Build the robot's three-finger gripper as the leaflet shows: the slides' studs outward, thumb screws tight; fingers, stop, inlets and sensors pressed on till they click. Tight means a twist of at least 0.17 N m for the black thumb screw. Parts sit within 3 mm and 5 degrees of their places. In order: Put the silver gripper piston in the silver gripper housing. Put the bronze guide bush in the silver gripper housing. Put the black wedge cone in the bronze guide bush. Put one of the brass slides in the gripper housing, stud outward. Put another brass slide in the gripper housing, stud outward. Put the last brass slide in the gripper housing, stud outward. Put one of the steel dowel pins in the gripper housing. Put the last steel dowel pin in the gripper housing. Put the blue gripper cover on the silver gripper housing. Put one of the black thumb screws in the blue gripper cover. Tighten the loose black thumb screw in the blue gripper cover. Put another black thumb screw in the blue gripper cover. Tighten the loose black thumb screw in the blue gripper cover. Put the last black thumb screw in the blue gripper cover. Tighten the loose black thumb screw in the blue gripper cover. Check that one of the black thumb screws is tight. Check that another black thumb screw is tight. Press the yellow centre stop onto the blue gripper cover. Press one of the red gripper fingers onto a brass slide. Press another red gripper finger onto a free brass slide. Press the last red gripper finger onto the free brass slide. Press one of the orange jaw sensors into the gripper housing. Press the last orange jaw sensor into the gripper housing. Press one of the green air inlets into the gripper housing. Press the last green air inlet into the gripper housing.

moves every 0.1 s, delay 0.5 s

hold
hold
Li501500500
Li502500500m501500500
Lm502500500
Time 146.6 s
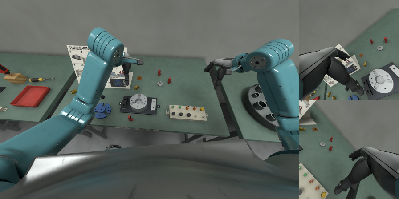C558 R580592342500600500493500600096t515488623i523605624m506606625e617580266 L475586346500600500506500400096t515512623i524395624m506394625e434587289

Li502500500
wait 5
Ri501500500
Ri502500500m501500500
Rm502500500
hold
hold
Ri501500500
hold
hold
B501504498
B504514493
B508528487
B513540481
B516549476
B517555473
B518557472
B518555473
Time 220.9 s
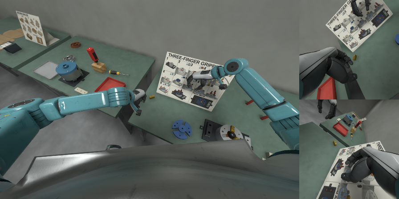C558 R570619351500600500419500559030t515524625i524569626m507570625e616578272 L489625326502600499454500411030t515476624i524431626m506431626e405575288

R456515503500512500500 L463492487
R448517503500514500500 L455491484500501500500
R445518504501515500500 L452491483
R444517504501515500500 L451491483500501501500e460472465
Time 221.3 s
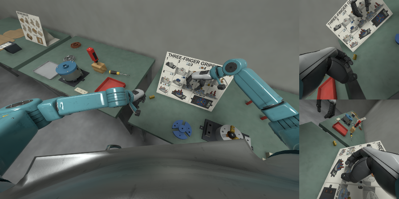C558 R567620351500600500421500561030t515524625i524569626m507570625e615578273 L487625325502600499453500411030t515476624i524431626m506431626e404575287

R445517503500515500500 L452491483500502501500
R445518503500515500500 L452491483
R446518503501515500500 L451493483499501500500
R450520505501514500500 L451496482499501500500
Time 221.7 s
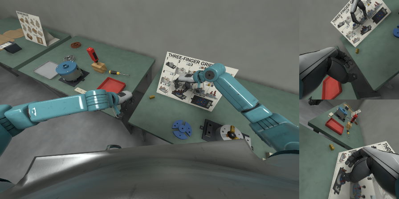C558 R549626352500600499433500574030t515524625i524569626m507570625e606586276 L470622320502600500452501412030t515476624i524431626m506431626e390570279

R457522507500513500500 L451498482
R473522509500508500500 L451500482500501500500
R490520509 L451502483500501501500
R500514507 L454504485500501501500
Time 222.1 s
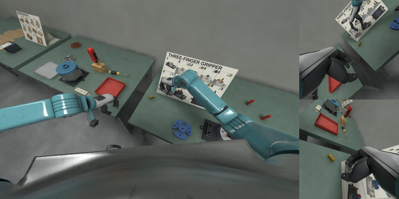C558 R525634354500600499451500587030t515524625i524569626m507570625e588595280 L450618313501600500451501413030t515476624i524431626m506431626e374558262

R502507504 L458505486
R501503502 L468505490500501500500
L478505493
L489503497
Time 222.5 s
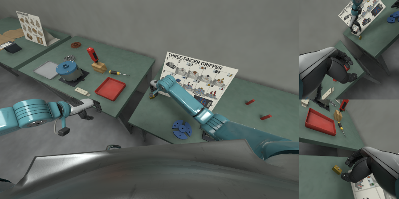C558 R510642357499600499464500593030t515524625i524569626m507570625e569599282 L429617306501600500449501414030t515476624i524431626m506431626e366544242

hold
hold
hold
hold
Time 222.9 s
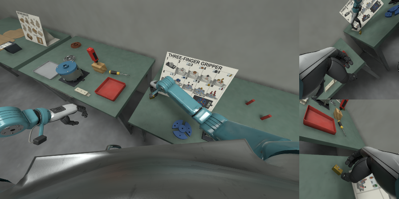C558 R510645359499600500464500593030t515524625i524569626m507570625e568599282 L413619301500600500448501415030t515476624i524431626m506431626e365534230

hold
L501500500
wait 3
R495506500500503499500
R490513500500506499500
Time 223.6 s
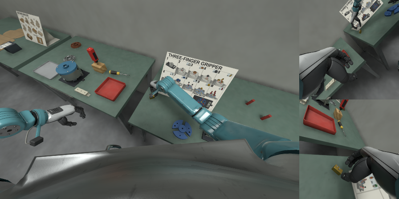C558 R510645359499600500464500593030t515524625i524569626m507570625e568599282 L411620300500600500448500415030t515476624i524431626m506431626e365533229

R490519500500505500500
R495521500501503500500
R499519500
R500515500
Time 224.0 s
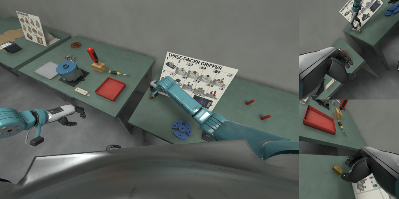C558 R510645359500600500464500593030t515524625i524569626m507570625e568599282 L412620300500600500448500415030t515476624i524431626m506431626e365533229

R500509500500500500500
hold
hold
Rt500504500i500495500m500497500
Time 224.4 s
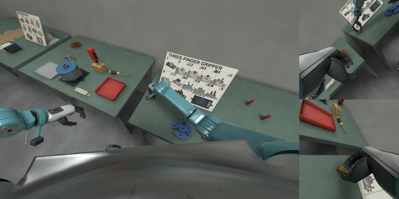C558 R507653359500600500470500595030t515524625i524569626m507570625e563600281 L412620300500600500448500415030t515476624i524431626m506431626e365533229

Rt500506500i500493500m500495500
Rt500506500i500493500m500495500
Rt500506500i500492499m500495500
Rt500505500i500493499m500495500
Rt500505500i500493500m500495500
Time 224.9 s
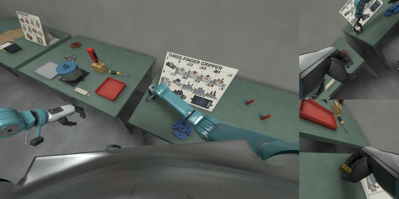C558 R507656359500600500470500596030t515524625i524569626m507570625e562601281 L412620300500600500448500415030t515476624i524431626m506431626e365533229

Rt500500499i500499500m500494500
Rt500500499m500494499
Rt500507498i499495498m499498499
R500498500t501516496i499491498m499497498
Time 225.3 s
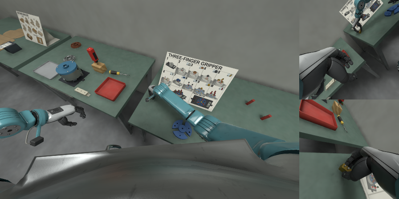C558 R507656359500600500470500596018t515530625i524561626m507564625e562601281 L412620300500600500448500415030t515476624i524431626m506431626e365533229

R500495500t502524492i498488496m499494496
R500491501t503524491i497487495m499491495
R500489501t503523492m499490495
R500488500
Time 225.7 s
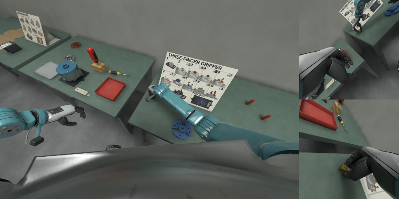C558 R507656359500600500470500596014t515530625i524559626m507559626e562601281 L412620300500600500448500415030t515476624i524431626m506431626e365533229

R500489500
Rt504522492
hold
hold
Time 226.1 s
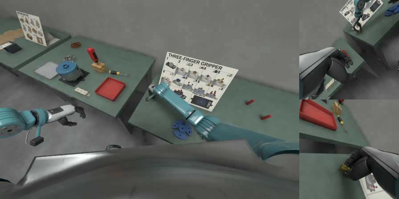C558 R507655359500600500470500596011t514533624i524557626m506560625e562600281 L412620300500600500448500415030t515476624i524431626m506431626e365533229

hold
L501500502500501501500
L503499506500503502500
R500499500 L504499511500504503500
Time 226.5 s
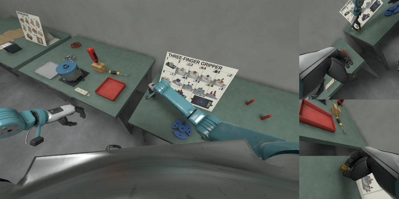C558 R507651359500600500470500596010t514533624i524557626m506559625e563600281 L412620300500600500448500415030t515476624i524431626m506431626e365533229

L506499515501505503500
L509498519501506504500
L512496522502507504500
L514495525502507504500e502519520
L515494525502506503500e503523519
